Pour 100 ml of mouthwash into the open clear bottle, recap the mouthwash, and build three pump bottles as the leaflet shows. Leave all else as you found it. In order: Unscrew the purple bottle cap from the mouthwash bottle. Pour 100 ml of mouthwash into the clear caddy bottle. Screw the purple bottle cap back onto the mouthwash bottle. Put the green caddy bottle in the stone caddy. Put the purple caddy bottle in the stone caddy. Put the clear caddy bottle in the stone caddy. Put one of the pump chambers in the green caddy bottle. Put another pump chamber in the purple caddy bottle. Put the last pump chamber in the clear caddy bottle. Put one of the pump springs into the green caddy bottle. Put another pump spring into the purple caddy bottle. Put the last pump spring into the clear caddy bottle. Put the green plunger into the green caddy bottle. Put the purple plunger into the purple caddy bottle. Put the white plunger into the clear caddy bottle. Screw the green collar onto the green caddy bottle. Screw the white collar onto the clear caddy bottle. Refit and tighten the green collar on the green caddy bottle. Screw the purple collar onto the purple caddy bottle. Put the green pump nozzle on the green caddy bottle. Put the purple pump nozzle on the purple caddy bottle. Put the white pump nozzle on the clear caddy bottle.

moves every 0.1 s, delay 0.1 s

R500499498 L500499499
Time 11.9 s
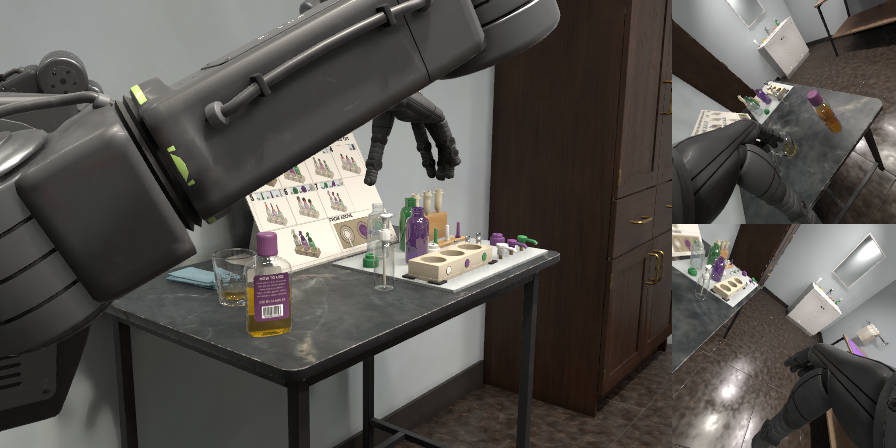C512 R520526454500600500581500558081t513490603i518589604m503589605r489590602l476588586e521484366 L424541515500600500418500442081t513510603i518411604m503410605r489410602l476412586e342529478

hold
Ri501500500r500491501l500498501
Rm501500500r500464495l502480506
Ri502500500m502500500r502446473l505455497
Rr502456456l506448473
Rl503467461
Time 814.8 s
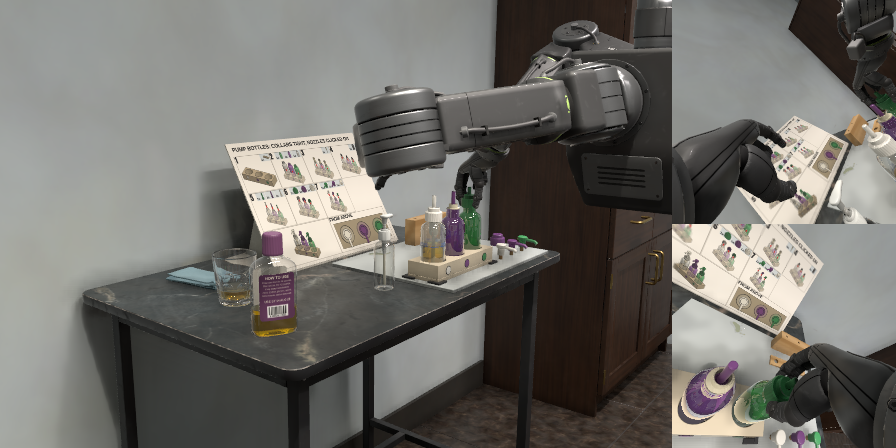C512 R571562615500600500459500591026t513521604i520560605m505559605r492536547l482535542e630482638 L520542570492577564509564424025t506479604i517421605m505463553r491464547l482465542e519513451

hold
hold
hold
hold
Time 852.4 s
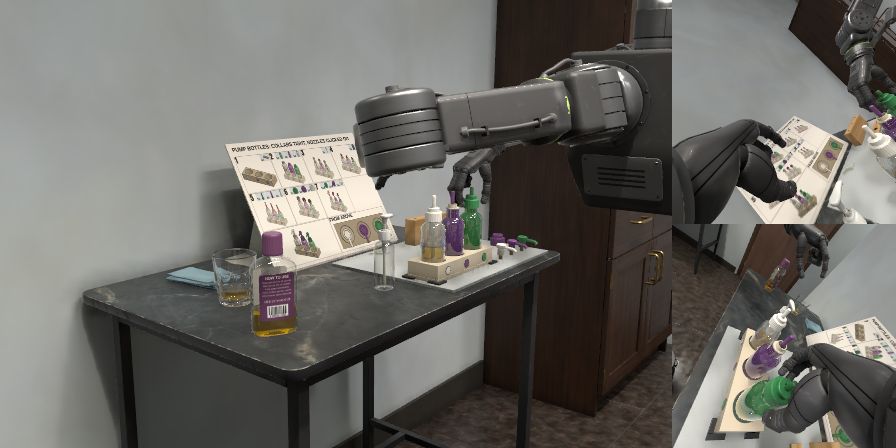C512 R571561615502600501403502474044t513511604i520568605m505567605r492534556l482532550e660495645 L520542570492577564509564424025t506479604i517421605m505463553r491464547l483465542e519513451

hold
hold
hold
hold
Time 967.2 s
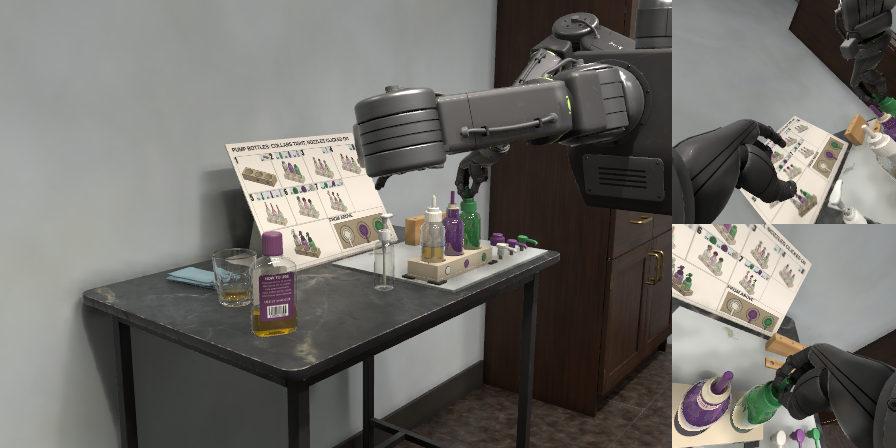C512 R570560615496600502467497594000t510540599i521544601m504552604r492536547l481535543e628479636 L520542570492577564509564424025t506479604i517421605m505463553r492464547l481465543e519513451

R504512500t505510496m500488495
Rt505507498i497499501m501490497
Rt505504499i498500502m501491497
Rt505502500i498501502m501492498
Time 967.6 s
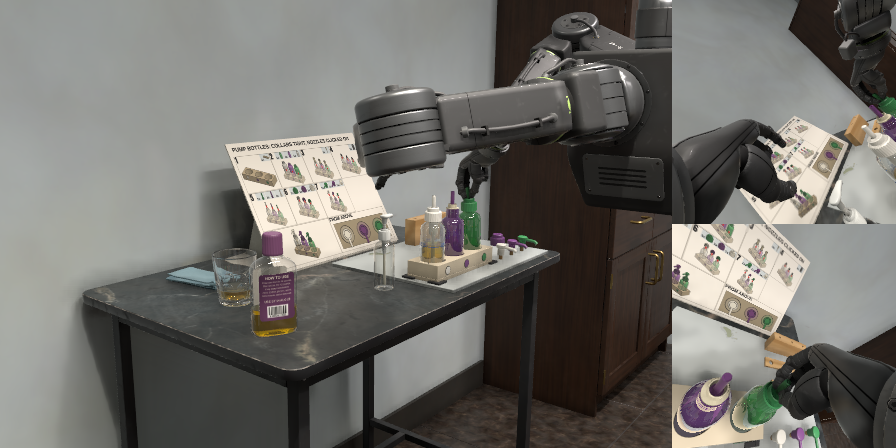C512 R570560615496600502468497595000t509540599i521544601m504552604r492536547l481535543e628479636 L520542570492577564509564424025t506479604i517421605m505463553r492464547l481465543e519513451

Rt505500501i498502502m501494498
Rt505499502i498503503
Rt505501501
Rt505502501i499502503m500493498
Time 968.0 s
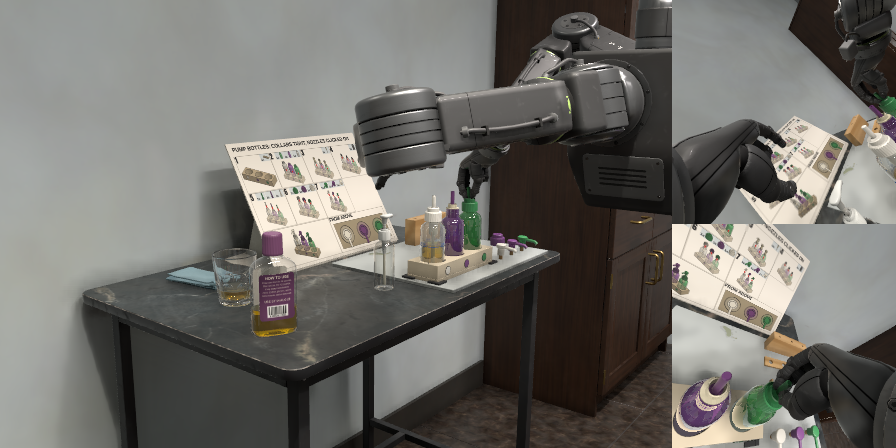C512 R571560615497600502468497595000t509540599i519543601m505551604r492536547l481535542e628479636 L520542570492577564509564424025t506479604i517421605m505463553r492464547l481465543e519513451

Rt505506499i499500502m500491497
Rt506507498
hold
Rt506506499
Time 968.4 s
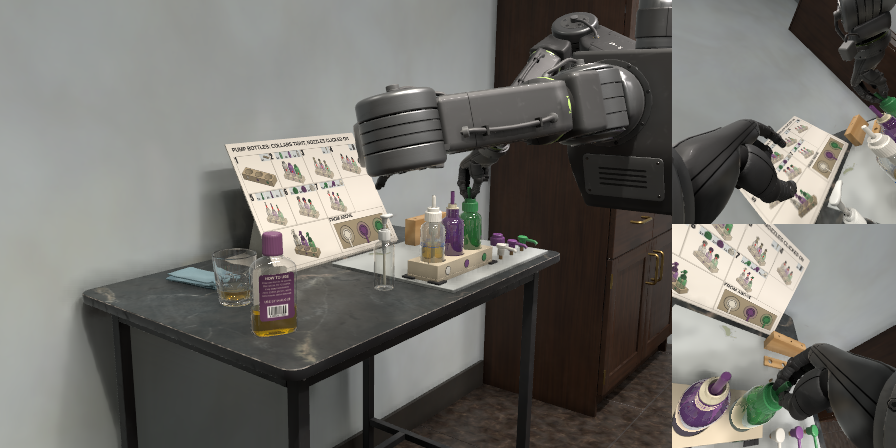C512 R571560616497600502469497595000t508539599i519542601m505551604r492536547l481535542e628479636 L520542570492577564509564424025t506479604i517421605m505463553r492464547l481465543e519513451

Rm500492497
Rt506505499i500502502
R503510500t505503500i500503502m500493498
R503507499t505502500m500494498e495499497
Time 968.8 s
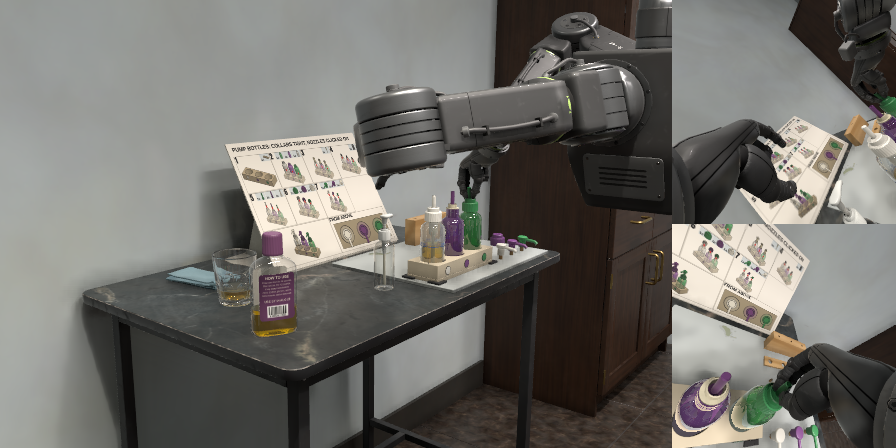C512 R571560616497600502469497595000t508539599i519542601m505551604r492536547l481535542e628479636 L520542570492577564509564424025t506479604i517421605m505463553r492464547l481465543e519513451

R503504499t505502501e496493495
R502501499t505503500m500493498e496489493
R502499499t505501501m500495499e497489494
R503499499t505498502i500504503m500496499e497492495
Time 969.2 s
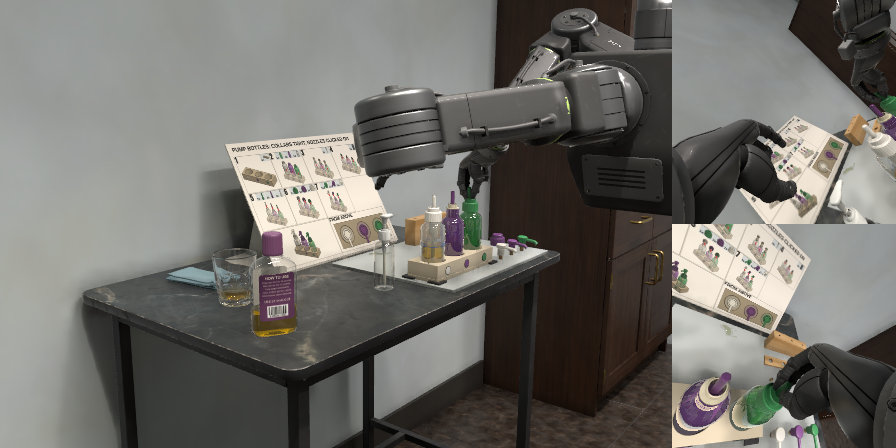C512 R570560615498600501469499595000t509540599i519542600m505550604r492536547l481535542e628476634 L520542570492577564509564424025t506479604i517421605m505463553r492464547l481465543e519513451

R503499499t505496503i500506504m500498500
Rt505494503i500507504m500499500
Rt504494503m500498500r500499501l501499501
Rr500499502l501499502
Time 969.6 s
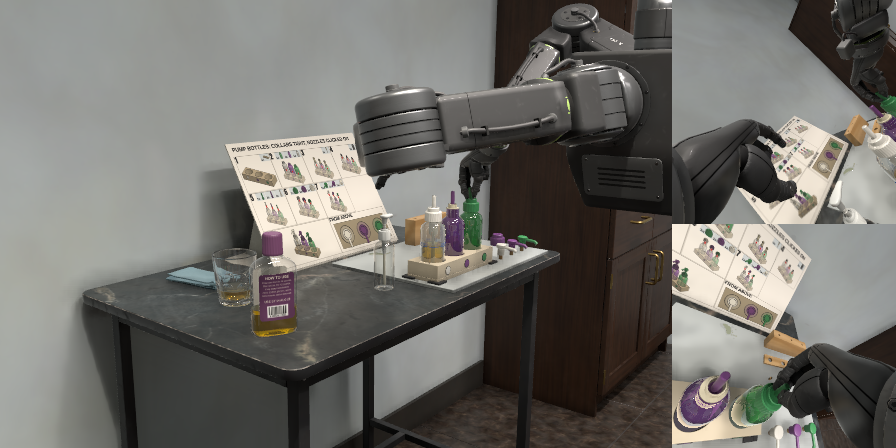C512 R571559615499600500468499595000t509539600i519543602m505550605r492536547l481535543e627474634 L520542570492577564509564424025t506479604i517421605m505463553r491464547l482465542e519513451

Rt504493503i501506503m500498500r500499503l501499503
Rt504492503m500499500r500499503
Rt504490503i501508503m500501500
Rt503485503i501513502m500508500r500499503l501499503
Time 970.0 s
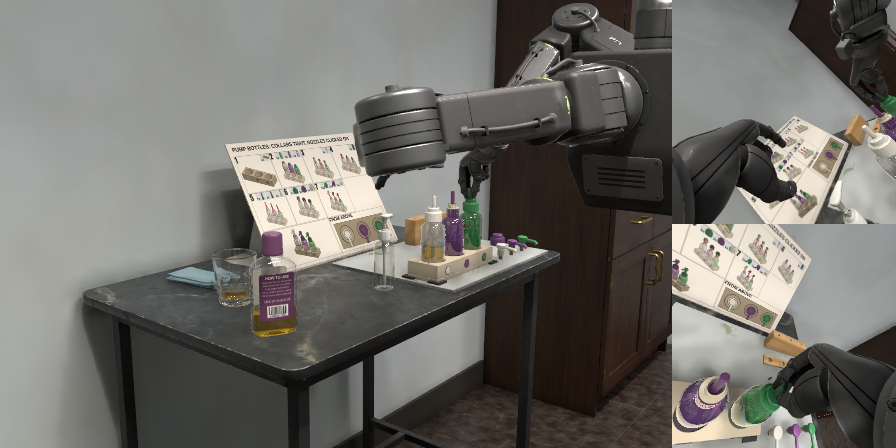C512 R571559615500600501468499595000t510537601i519545603m505549605r492535551l482534545e627474634 L520542570492577564509564424025t506479604i517421605m505463553r491464547l482465542e519513451

Rt503477503i502520502m500516500r500500502l500500501
Rt502475503i502523502m500516500l501498503
Rt502472503i501522502r500500502l501499502
Rt503474502i499508500
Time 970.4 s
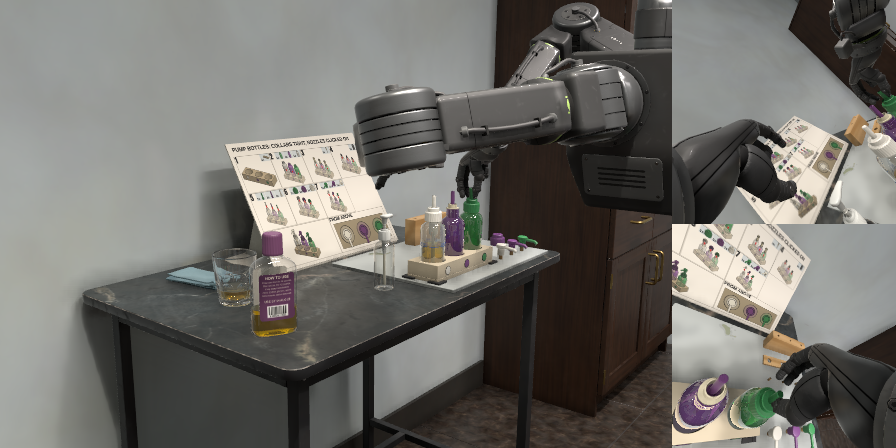C512 R571558616500600501469499595028t511525602i521566605m505566605r492535553l482532548e628474634 L520542570492577564509564424025t506479604i517421605m505463553r491464547l482465542e519513451

Rt503474501i499502500
Rt504472501i500499500r500500501l500500501
Rt504472501
Rt505472501l500501501
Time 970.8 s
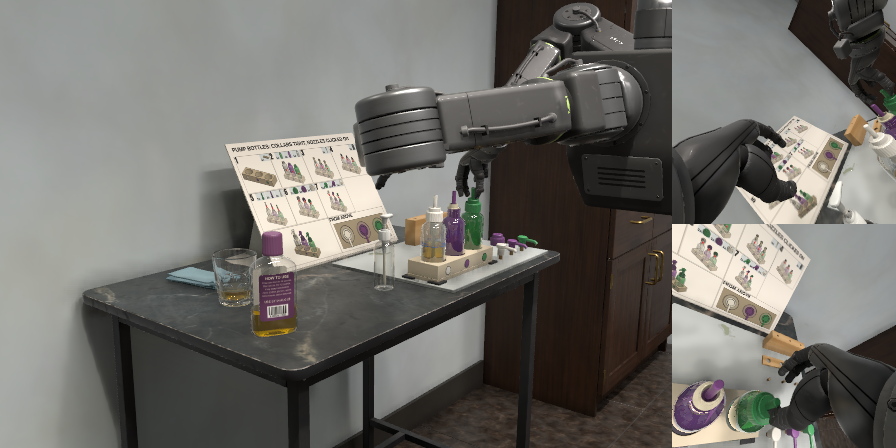C512 R571558616500600500469500595037t510518602i520568605m505567605r492534554l482532550e628474634 L520542570492577564509564424025t506479604i517421605m505463553r491464547l482465542e519513451

Rt506473500r500499501
Rt508473500
R500509496t509473499
R500513496t510475499e489503497
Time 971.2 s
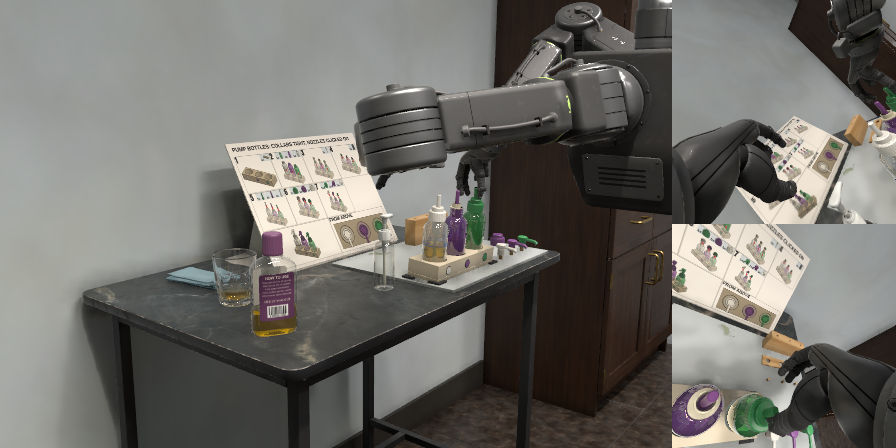C512 R571557616500600500468500595042t509513603i520568605m505567605r492534555l482533550e629474634 L520542570492577564509564424025t506479604i517421605m505463553r491464547l482465542e519513451

R500516496t512476499e486501495
R500518496t513477499e483500493
R500519496501496499500t514478499e487501495
R500519496502488499500t515478499e494503500
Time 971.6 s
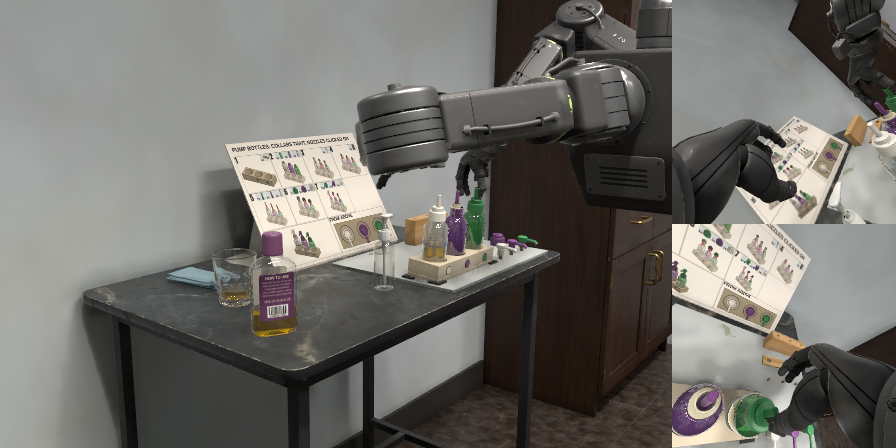C512 R571558616500600499467501594041t508514603i520568605m505567605r492534556l482533550e628471633 L521542570492577564508564424025t506479604i517421605m505463553r491464547l482465542e519513451

R499500500500501500500t515474498i500503500m500503500e500501500
Rt514474498
Rt512476498
Rt512482498
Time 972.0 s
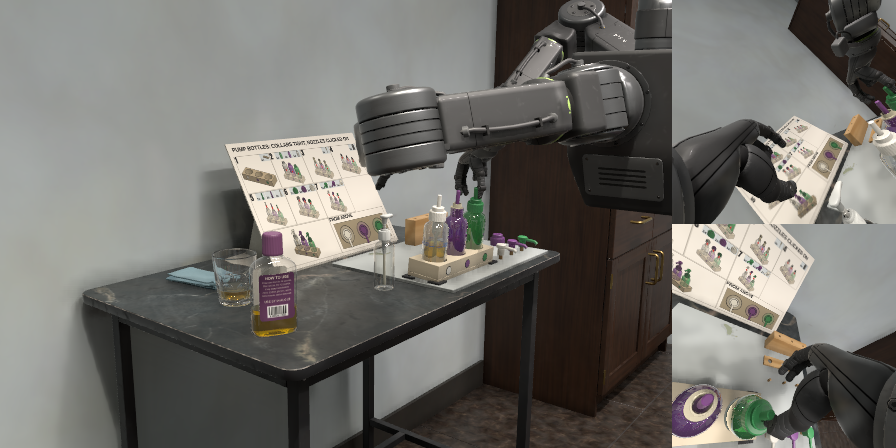C512 R571557618500600497467503594051t510507603i520571605m505570605r492534556l482533550e630471633 L520543571492577564509564424025t506479604i517421605m505463553r491464547l482465542e519514451

Rt511486498
Rt499505501
Rt494513502
Rt494512502
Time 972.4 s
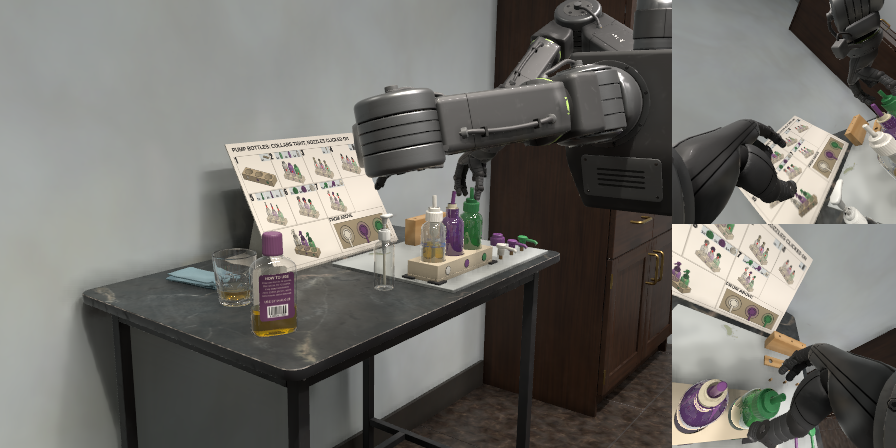C512 R570558616500600499468501595058t518500603i520571605m505570605r492534556l482533550e628472632 L520542570492577564509564424025t506479604i517421605m505463553r491464547l482465542e519513451

Rt496507501
Rt497504501
hold
hold
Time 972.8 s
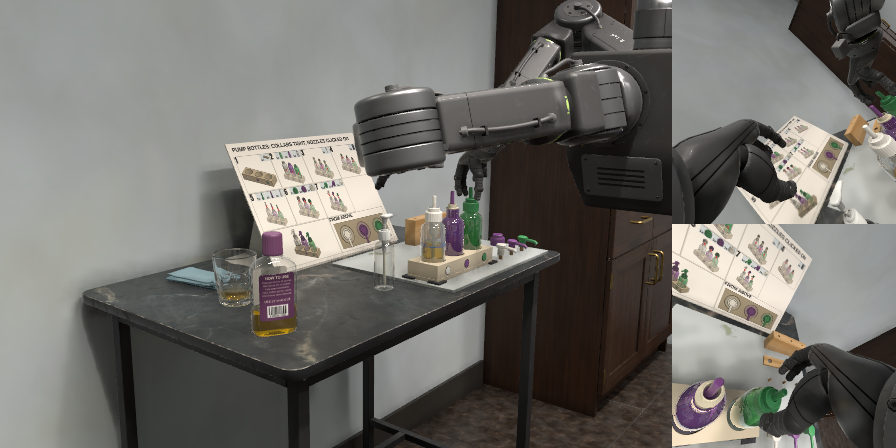C512 R570558616500600499468501595050t513508604i520571605m505570605r492534556l482533550e629472633 L520542570492577564509564424025t506479604i517421605m505463553r491464547l482465542e519513451

hold
hold
hold
hold
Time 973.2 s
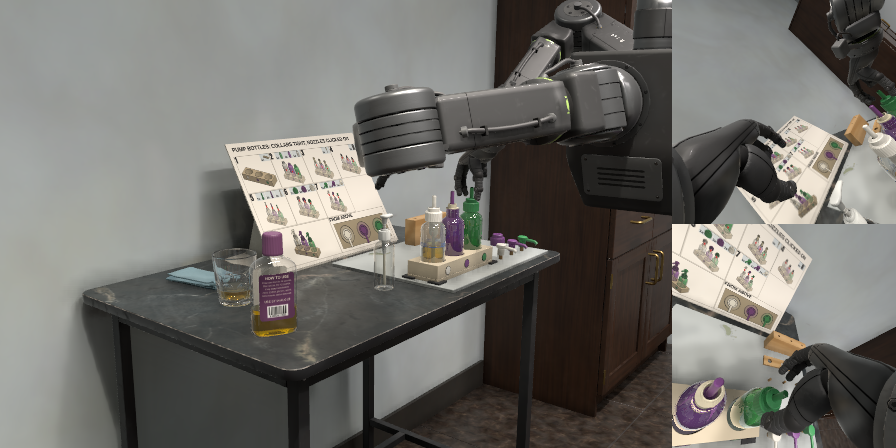C512 R570558616500600499468501595050t513508605i520571605m505570605r492534556l482533550e628472633 L520542570492577564509564424025t506479604i517421605m505463553r491464547l482465542e519513451

hold
hold
hold
hold
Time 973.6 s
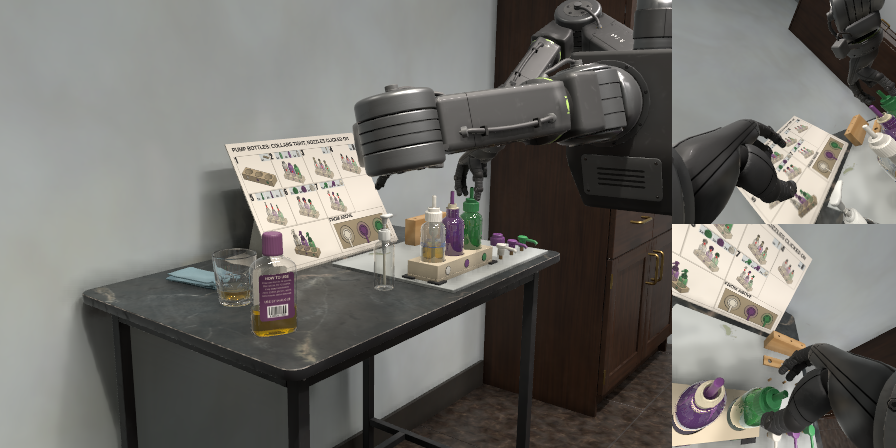C512 R570558616500600499468501595050t513508605i520571605m505570605r492534556l482533550e629472633 L520542570492577564509564424025t506479604i517421605m505463553r491464547l482465542e519513451

hold
hold
hold
hold
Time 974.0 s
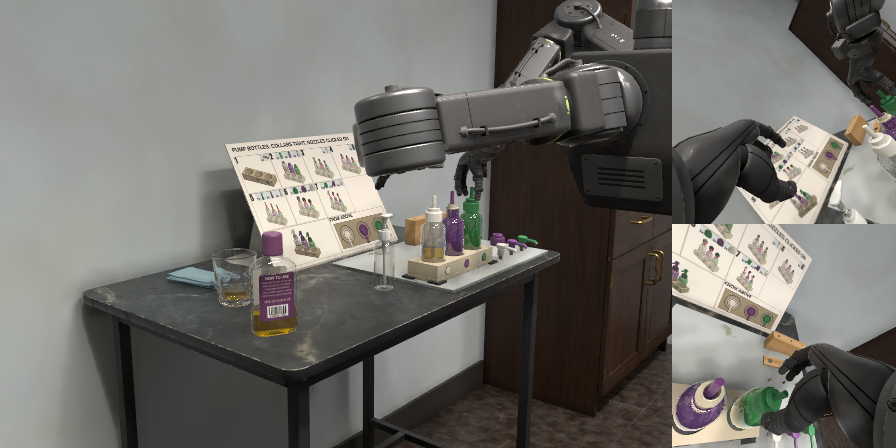C512 R570558616500600499468501595050t513508605i520571605m505570605r492534556l482533550e628472633 L520542570492577564509564424025t506479604i517421605m505463553r491464547l482465542e519513451

hold
hold
hold
hold
